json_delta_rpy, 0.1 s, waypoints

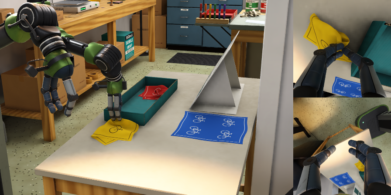R 469 -275 246, 0 0 -100, -92 39 0, 31, tips 0 -25 145, 12 23 147, -12 24 147. L 430 156 50, 7 -14 -99, -12 98 -15, 0, tips 0 8 145, 12 -4 146, -12 -4 146. Base. Camera 1006 -1127 621, -32 89 -34, 94 33 -1

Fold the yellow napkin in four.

{"right": {"position": {"x": -0.1, "y": -0.5, "z": -0.1}, "grip": 0.24, "thumb": {"thumb_x": 0.0, "thumb_y": -0.1, "thumb_z": -0.3}, "index": {"index_x": 0.0, "index_y": -0.2, "index_z": -0.4}, "middle": {"middle_x": 0.0, "middle_y": -0.2, "middle_z": 0.2}}, "left": {"position": {"x": 0.2, "y": 0.0, "z": -0.5}, "rotation": {"roll": 0.2, "pitch": 0.2, "yaw": 0.0}, "thumb": {"thumb_x": 0.0, "thumb_y": -3.0, "thumb_z": -1.0}, "index": {"index_x": 0.0, "index_y": 3.6, "index_z": -1.5}, "middle": {"middle_x": 0.0, "middle_y": 2.6, "middle_z": -1.0}}, "base": {"forward": 0.1, "left": 0.0, "turn_left": 0.0}}
